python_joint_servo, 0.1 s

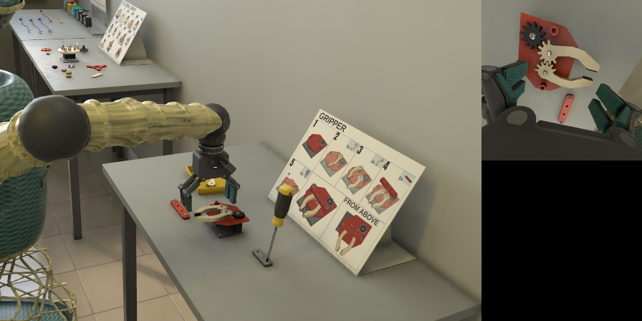R joints 132 42 54 113 -64 -75 -55, 666 -171 68, 1 0 -100, -92 -38 0, 112. Torso joints 406. Base. Camera 626 -1440 769, 8 91 -41, 100 -6 7
arm.servo_j([2.311, 0.730, 0.936, 1.971, -1.112, -1.301, -0.962])
arm.gripper.move(0.112)
torso.move(0.406)
base.move(0.000, 0.000, 0.000)

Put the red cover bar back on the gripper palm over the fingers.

arm.servo_j([2.342, 0.723, 0.949, 1.975, -1.078, -1.322, -0.959])
arm.gripper.move(0.073)
